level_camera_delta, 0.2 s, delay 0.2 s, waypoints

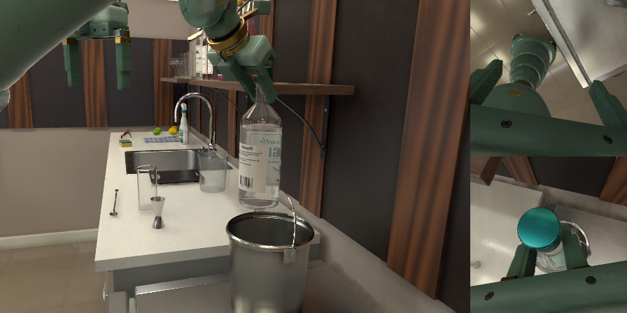R 54 30 700, 48 71 52, 74 0 -68, 30. L -241 12 648, 0 100 0, 89 0 -46, 110. Camera 502, 1 21 98, 100 -2 0

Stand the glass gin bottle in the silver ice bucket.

R494498514500500500470 L499500499500500500500
